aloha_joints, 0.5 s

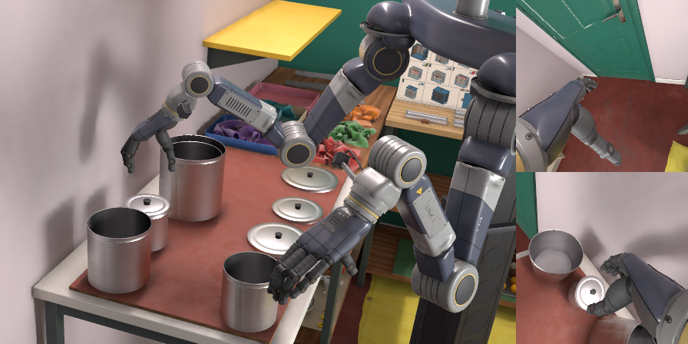R joints 20 40 -14 81 4 -88 10, 596 -306 237, -8 1 -100, 96 -27 -8, 78, tips 15 0 125, 21 93 126, 5 93 125, -13 94 122, -28 95 107. L joints 34 27 -17 119 12 -107 2, 455 301 301, 0 0 -100, -98 -19 0, 96, tips 15 29 113, 21 -123 113, 4 -123 114, -13 -124 111, -29 -119 91. Torso joints 728. Base. Camera 896 1106 910, -34 -84 -42, -94 33 9
[0.586, 0.473, -0.294, 2.069, 0.201, -1.865, 0.037, 1.00, 0.015, 0.029, 0.113, 0.021, -0.123, 0.113, 0.004, -0.123, 0.114, -0.013, -0.124, 0.111, -0.029, -0.119, 0.091, 0.356, 0.698, -0.252, 1.419, 0.068, -1.538, 0.175, 0.82, 0.015, 0.000, 0.125, 0.021, 0.093, 0.126, 0.005, 0.093, 0.125, -0.013, 0.094, 0.122, -0.028, 0.095, 0.107, 0.728, 0.000, 0.000, 0.000]

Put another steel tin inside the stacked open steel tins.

[0.586, 0.474, -0.294, 2.070, 0.202, -1.866, 0.037, 1.00, 0.014, 0.030, 0.113, 0.021, -0.123, 0.113, 0.004, -0.123, 0.114, -0.012, -0.123, 0.111, -0.029, -0.120, 0.089, 0.168, 0.827, -0.291, 1.097, 0.089, -1.355, 0.238, 0.82, 0.015, 0.000, 0.125, 0.021, 0.093, 0.126, 0.004, 0.093, 0.125, -0.013, 0.094, 0.122, -0.028, 0.095, 0.107, 0.728, 0.000, 0.000, 0.000]
